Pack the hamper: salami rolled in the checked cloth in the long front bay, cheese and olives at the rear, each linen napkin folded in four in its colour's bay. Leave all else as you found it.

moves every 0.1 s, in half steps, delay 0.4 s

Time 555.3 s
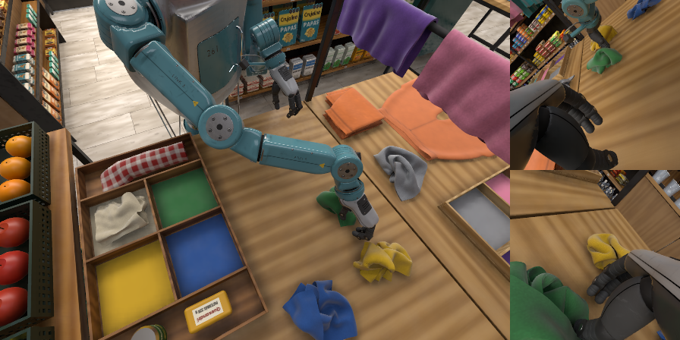C557 R573656302500600500565500424034t515522624i521572625m504571625e486599336 L529635391506600494430509570038t515480625i521427625m504427626e505640462

R500506500
hold
hold
hold
hold
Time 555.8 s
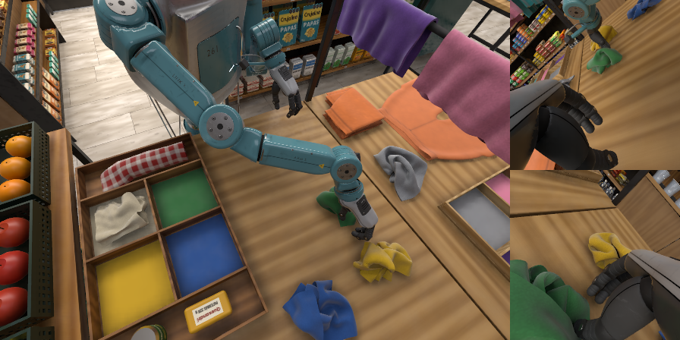C557 R573657302500600500565500424034t515522624i521572625m504571625e486599336 L528635391506600494430509570038t515480625i521427625m504427626e505640462

hold
Rt501500501
hold
hold
Rt502500500
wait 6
Rt501505500i500496500m500495500
hold
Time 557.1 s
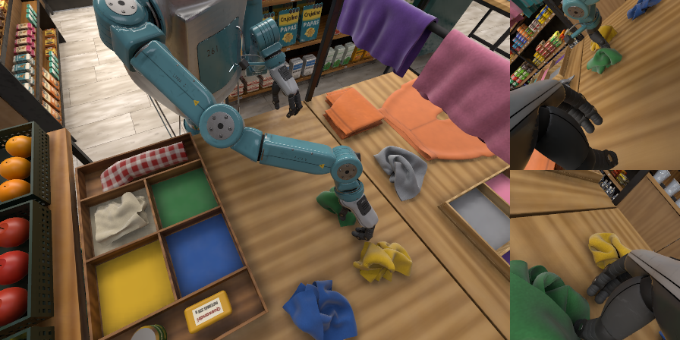C557 R573657302500600500565500424034t515522624i521572625m504571625e486599336 L528635391506600494430509570038t515480625i521427625m504427626e505640462

Rt500505500i500496500m500495500
Rt500505500i500496500m500495500
Rt500505500i500496500m500495500
Rt500505500i500496500m500495500
Rt500506500i500496500m500495500
Rt500506500i500496500m500495500
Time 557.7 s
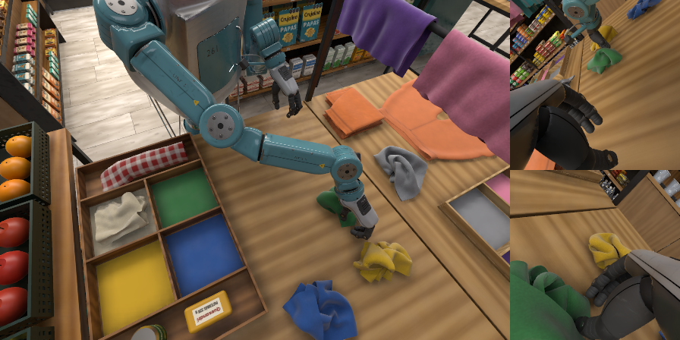C557 R573657302500600500565500424026t515526625i521567625m504566625e486599336 L528635391506600494430509570038t515480625i521427625m504427626e505640462

Rt500506500i500496501m500495500
Rt501506500i500496501m500495500
Rt501507500i500494500m500495500
Rt501507499i500492499m500494499
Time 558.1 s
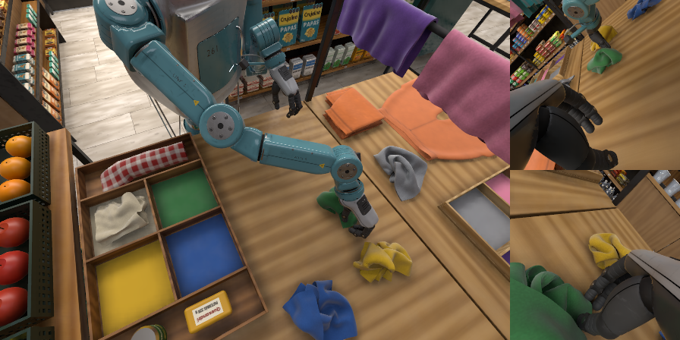C557 R573656303500600500565500424014t515532625i521562625m504559625e486599336 L528635391506600494430509570038t515480625i521427625m504427626e505640462

R498506496t500507499i500493499m500494499
Rt500507499i500494499m500495500
Rt500504500i500494499m500496500
R497506499t500501499
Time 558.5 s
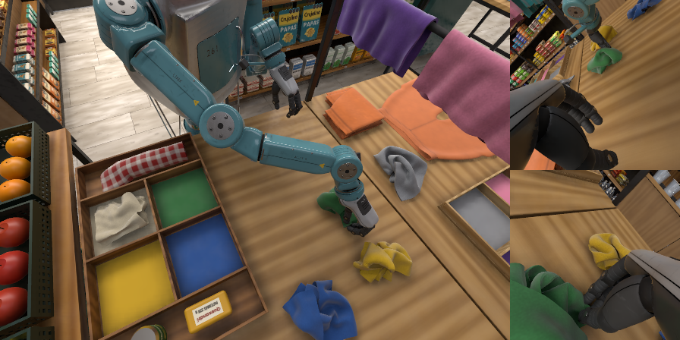C557 R573656303500600500565500424001t515538625i521555626m504552625e486599336 L528635391506600494430509570038t515480625i521427625m504427626e505640462

Rt500505498i500497499m500498499
R497508499t501510497i499494498m500497498
Rt501514496i499493497m501496498
Rt501514496i499492497
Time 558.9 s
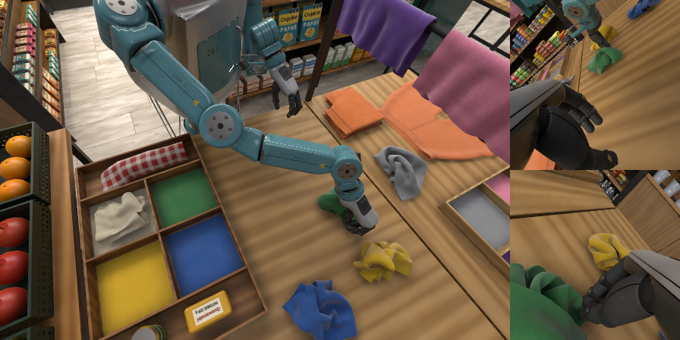C557 R573656302500600500565500424000t515539626i522552626m504548626e486599336 L528635391506600494430509570038t515480625i521427625m504427626e505640462

hold
hold
hold
hold
Rt502518493i498489495m500494496
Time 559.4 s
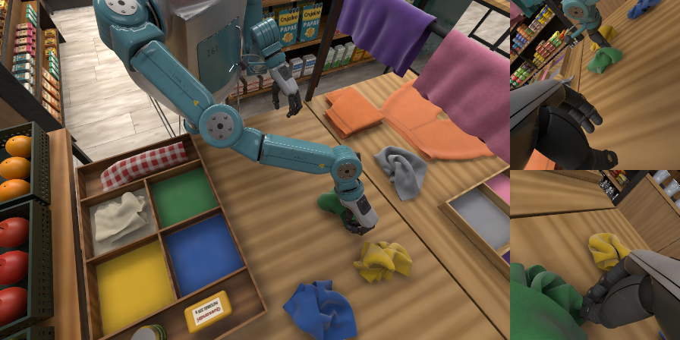C557 R573656302500600500565500424000t515540625i522552626m505548626e486599336 L528635391506600494430509570038t515480625i521427625m504427626e505640462

Rt502521492i498487494m500493496
Ri499486494
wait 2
Rt502520492
Ri496488495
hold
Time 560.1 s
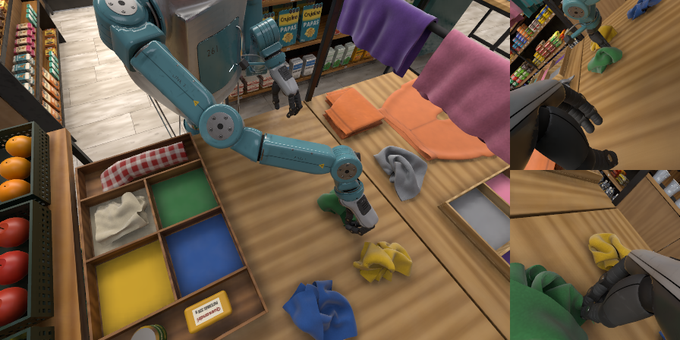C557 R573657302500600500565500424000t515541625i522551626m504548626e486599336 L528635391506600494430509570038t515480625i521427625m504427626e505640462

hold
hold
hold
R499498498
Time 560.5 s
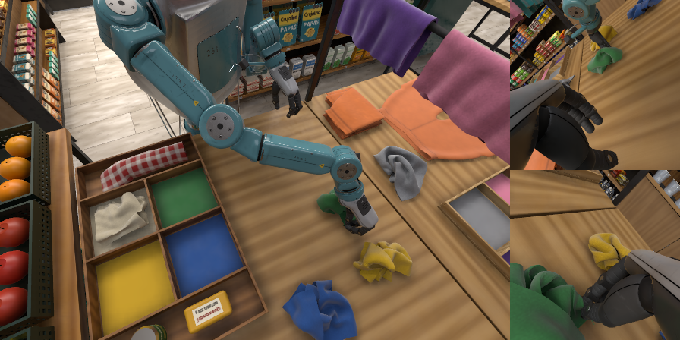C557 R573657302500600500565500424000t514542625i521551626m504548625e486599336 L528635391506600494430509570038t515480625i521427625m504427626e505640462

R495492496
R495482494
R493474495
R492470497
R491472496
R490474498
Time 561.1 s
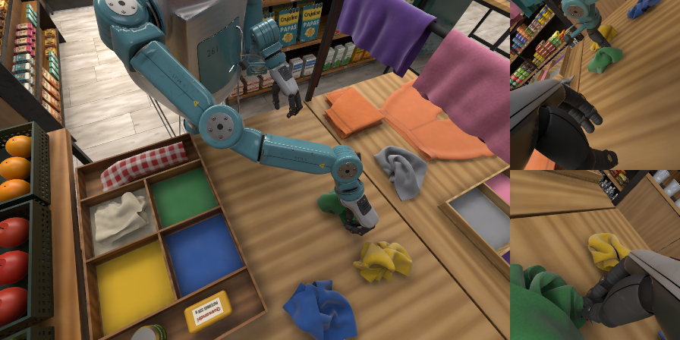C557 R573655302500600500565500424000t514542625i520551626m504548626e485599335 L529635390506600494430509570038t515480625i521427625m504427626e505640461

R489474497
R487476498
R485476497
R484476499
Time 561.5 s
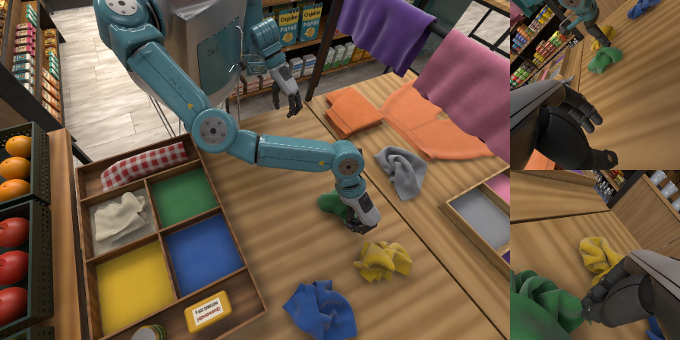C557 R571650301500600500565500424000t514542625i520551626m504548626e483599332 L529635390506600494430509570038t515480625i521427625m504427626e505640461

R483476498
R481478499
R478478498
R481482499
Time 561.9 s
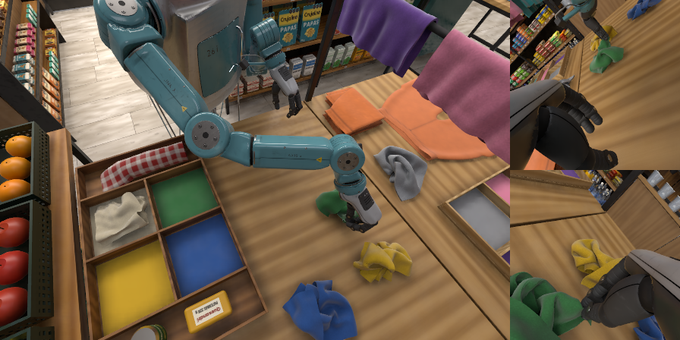C557 R568644301500600500565500424000t514542625i520551626m504548626e479599328 L529635391506600494430509570038t515480625i521427625m504427626e505640462

R487488498
hold
R498500501
hold
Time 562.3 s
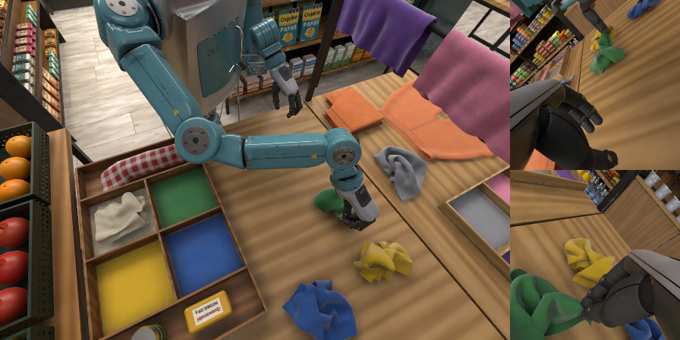C557 R564639300500600500565500424000t514542625i520551626m504548626e475599325 L529635391506600494430509570038t515480625i521427625m504427626e505640462

hold
hold
R496486500497500499500
R492470502495498496500
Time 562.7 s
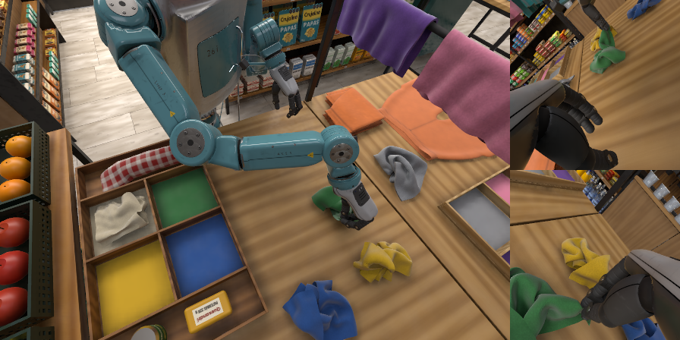C557 R563638300500600500565500424000t514542625i520551626m504548626e474599324 L529635391506600494430509570038t515480625i521427625m504427626e505640462

R487452505491496491500
R482442509488496490500e472492476
R479438511488496490500e469488475
R477438512490494489500
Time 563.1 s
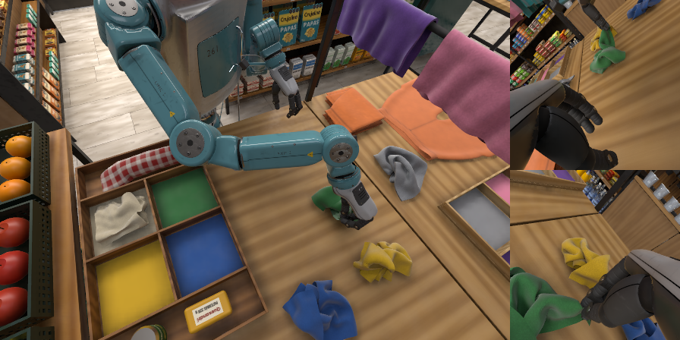C557 R562636300501600499565499424000t514542625i520551626m504548626e473598323 L529635391506600494430509570038t515480625i521427625m504427626e505640462

R475442513490494489500
R473444514488496490500
R474446516488496490500
R473446517490494489500
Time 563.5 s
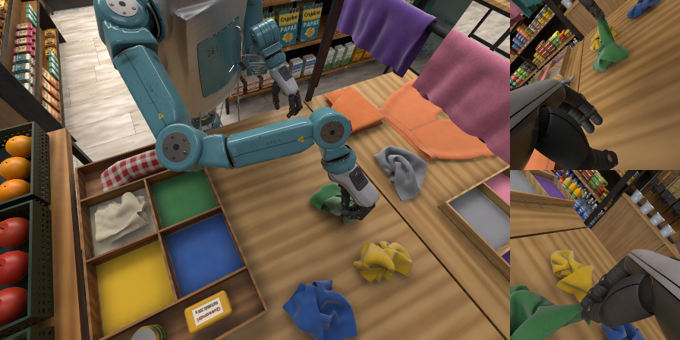C557 R559624302508599490567487427000t513542625i520551626m504548626e466597318 L529635390506600494430509570038t515480625i521427625m504427626e505640462

R468450517489492488500
R466450518489490488500
R465452523489490488500
R463454524489490488500e462488484
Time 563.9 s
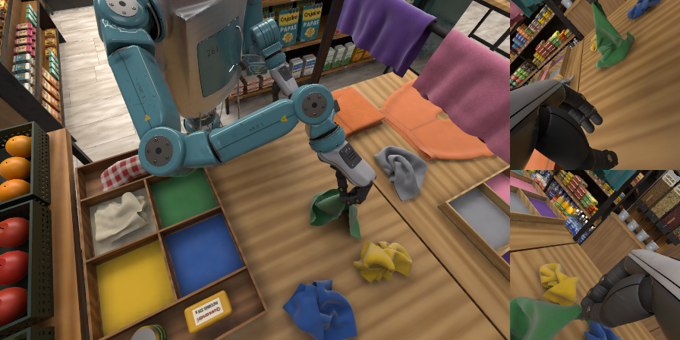C557 R553611305517597482568476431000t513542625i520551626m504548626e460596314 L529635391506600494430509570038t515480625i521427625m504427626e505640462

R459458526489490488500e459488483
R458458528489490488500e460488485
R455460530490490489500
R455460530490490489500
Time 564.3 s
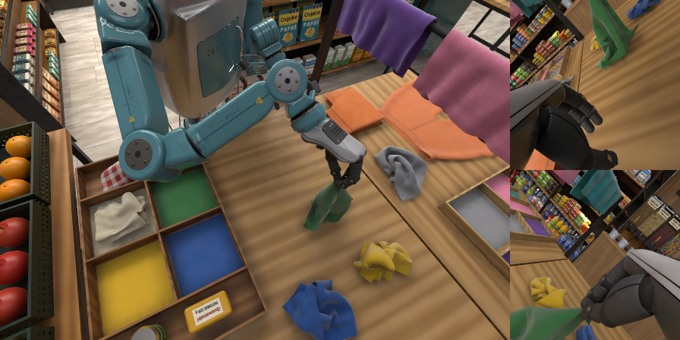C557 R546600309528593476570463438000t513542625i520551626m504548626e452594311 L529635391506600494430509570038t515480625i521427625m504427626e505640462

R463470524493492490500
R473480518495494494500
R487490509498498496500
R495496503499500498500
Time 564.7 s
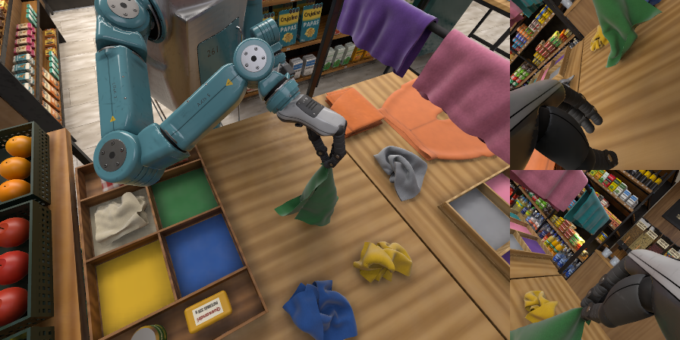C557 R538592314537588471570453446000t514541625i520550626m504549626e445593309 L529635390506600494430509570038t515480625i521427625m504427626e505640461

R500500500
hold
hold
hold
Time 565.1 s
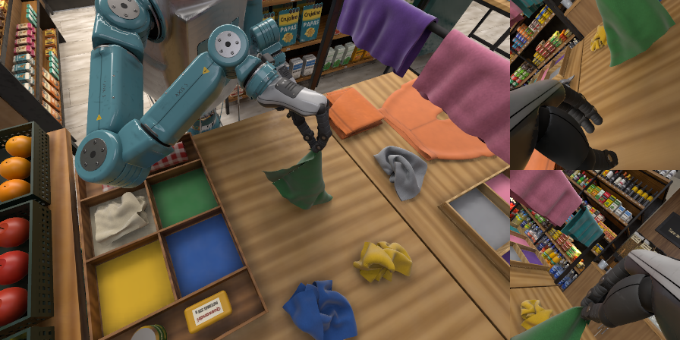C557 R532587318543585469569447451000t514541625i520551626m504549626e440591307 L529635391506600494430509570038t515480625i521427625m504427626e505640461

hold
R503500501
R505500502500498500500 L504500503 B499500498
R509500504 L506500503500498500500 B499500496
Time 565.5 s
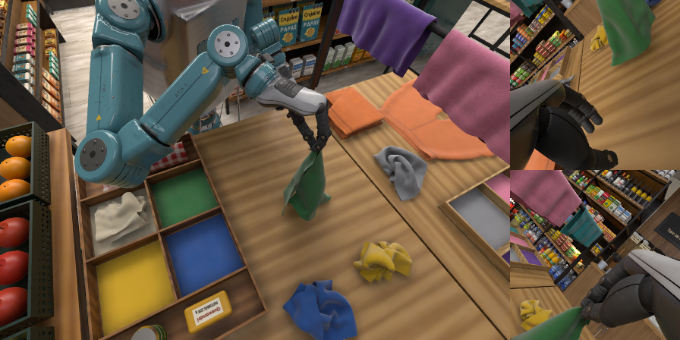C557 R532587318543585469569447451000t514541625i520550626m504549626e440591307 L529635391506600494430509570038t515480625i521427625m504427626e505640461

R513498507500498500500 L507500505 B498500494
R519500506500496500500 L510500506500496500500 B498500493
R523500509500496500500 L512500510500496500500 B497499491
R526500511500496500500 L514500510500496500500 B496499489
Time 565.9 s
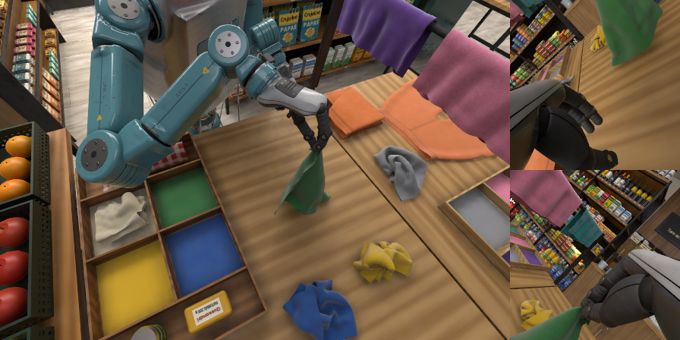C557 R533587318543585469570447451000t514541625i520550626m504549626e440592308 L529635391506600494430509571038t515480625i521427625m504427626e506640461

R529500512500494500500 L517500511500494500500 B496500487
R532500515500494500500 L518500513500494500500 B496500486
R538500516500494500500 L521500514500494500500 B495499485
R540500515499492498500 L522500516500492500500 B494499483
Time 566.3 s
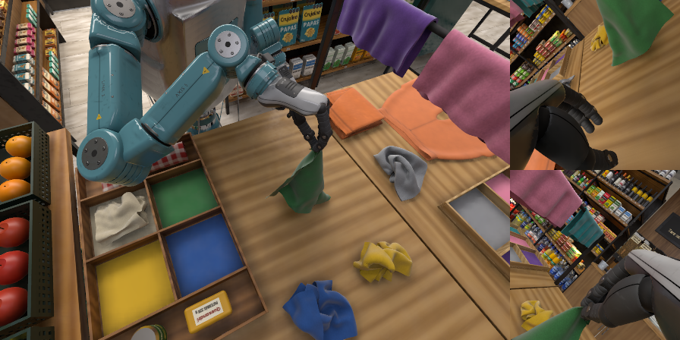C557 R533587318543585469569447451000t514541625i520550626m504549626e439592309 L529635391506600494430509570038t515480625i521427625m504427626e505641461

R541500517499492498500 L524500517500492500500 B494500482
R544500520500492500500 L528500519500492500500 B494500481
R550500522500492500500 L528500519500492500500 B493499480
R551500521500490500500e539494509 L528500519500492500500 B493499479
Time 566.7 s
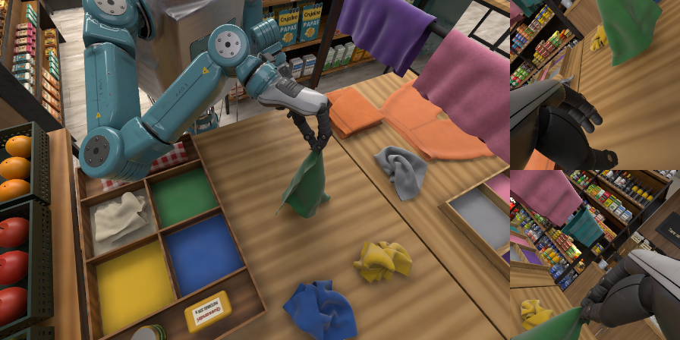C557 R533587318543585469570447451000t514541625i520550626m504549626e438593312 L529635390506600494429509570038t515480625i521427625m504427626e505641461

R551500521500490500500 L528500519502490499500 B493499478
R555498523499490498500 L532500522500490500500 B493499478
R555500523499490498500 L532500522500490500500 B492500477
R553498524500490500500 L530500523499490498500 B492500477
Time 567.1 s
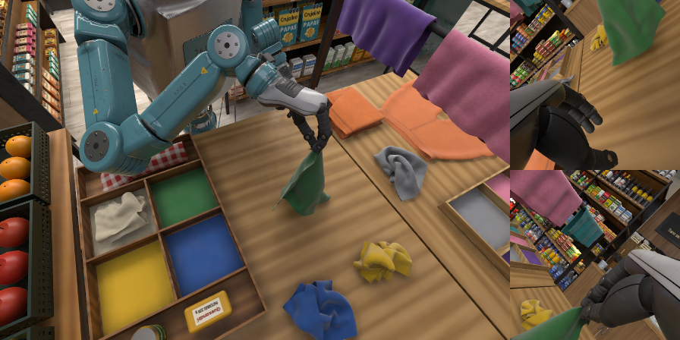C557 R533587318543585469570447451000t514541625i520550626m504549626e436593316 L528635391506600494430508570038t515480625i521427625m504427626e505641461

R553500524500490500500 L530500523499490498500 B492499477
R555502523500490500500 L532500522500490500500 B493499477
R555500523499490498500 L531500520500490500500 B493499476
R555498523501490497500 L532500522500490500500 B492499477
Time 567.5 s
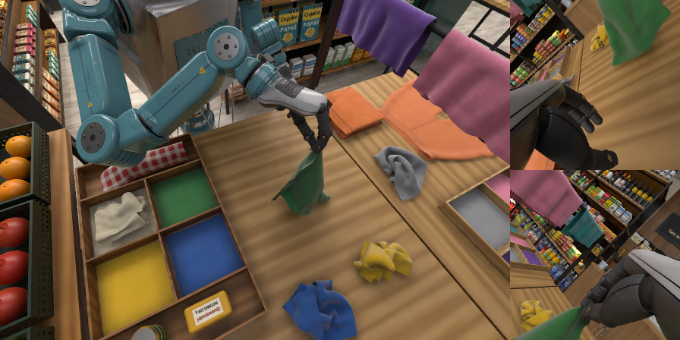C557 R533587318543585469570447452000t514541625i520550626m504549626e434593321 L529635391506600494429508570038t515480625i521427625m504427626e505641461

R554500521500490500500e539488514 L530500523502490499500 B492500478
R552500522500490500500e538486512 L529500521502492499500 B493500478
R552500522499492498500 L531500520500492500500 B493499478
R549500520500492500500 L528500519500492500500 B493499479
